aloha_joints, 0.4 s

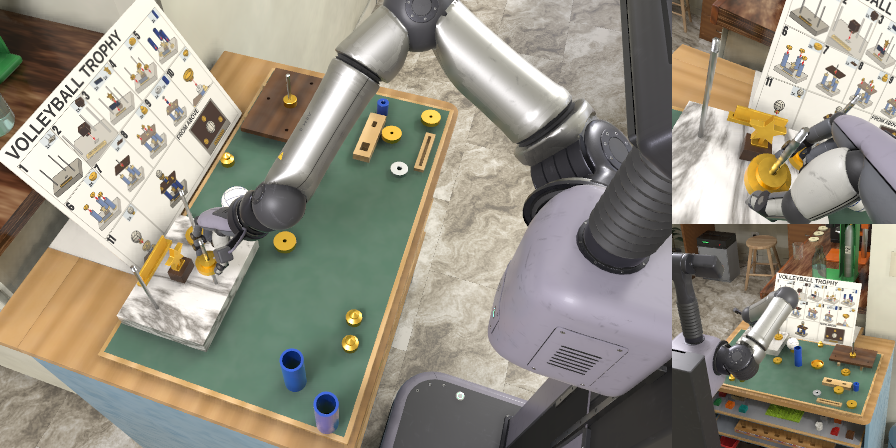R joints 121 18 45 107 -122 -48 138, 547 16 114, 15 35 -93, 91 -41 0, 21, tips 13 16 105, 14 60 106, 5 38 53, -8 36 47. Torso joints 748. Base. Camera 207 372 866, 19 -53 -83, -94 -33 -1
[2.104, 0.319, 0.792, 1.863, -2.125, -0.841, 2.402, 0.25, 0.013, 0.016, 0.105, 0.014, 0.060, 0.106, 0.005, 0.038, 0.053, -0.008, 0.036, 0.047, 0.748, 0.000, 0.000, 0.000]

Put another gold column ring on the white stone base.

[2.070, 0.287, 0.792, 1.845, -2.137, -0.891, 2.473, 0.06, 0.014, 0.031, 0.102, 0.015, 0.045, 0.102, 0.005, 0.038, 0.052, -0.008, 0.035, 0.047, 0.748, 0.000, 0.000, 0.000]
